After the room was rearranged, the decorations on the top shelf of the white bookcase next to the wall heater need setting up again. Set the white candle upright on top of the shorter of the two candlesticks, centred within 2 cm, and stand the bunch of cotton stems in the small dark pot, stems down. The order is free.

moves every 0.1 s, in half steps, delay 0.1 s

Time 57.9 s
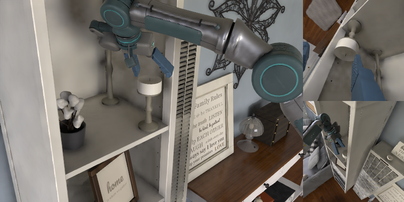C526 R495586472515583554404500527086e573558409

R521468454
R517480468
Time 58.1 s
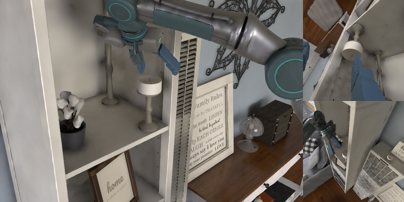C526 R498581466515583554404500527086e576555406

R514488480500502500500
R509492491
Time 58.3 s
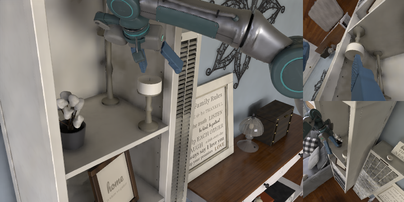C526 R499579462515583554404500527086e578554405

hold
hold
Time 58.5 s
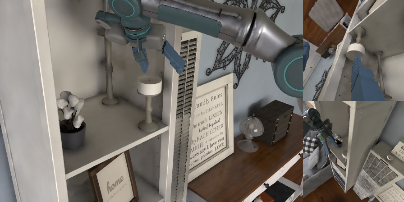C526 R500578461515583554404500527086e579553404

hold
hold
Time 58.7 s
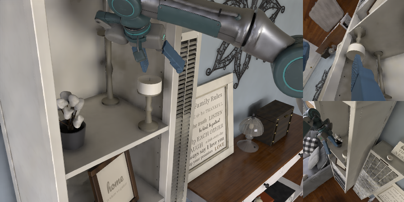C526 R500578462516583554404500528086e578553404

hold
hold
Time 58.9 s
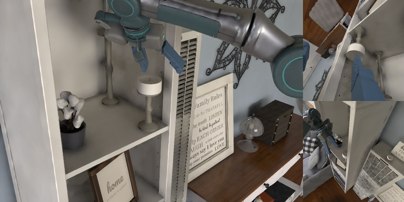C526 R500578462516583554404500528086e578553404

hold
hold
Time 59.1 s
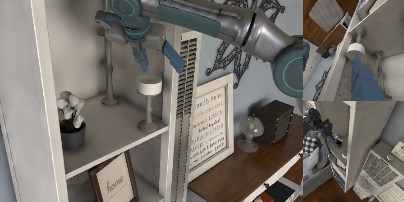C526 R500578462516583554404500528086e578553404

hold
hold
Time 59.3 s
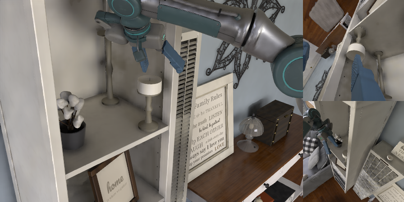C526 R500578462516583554404500528086e578553404

hold
hold
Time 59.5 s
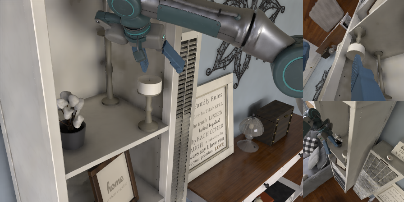C526 R500578462516583554404500528086e578553404

done
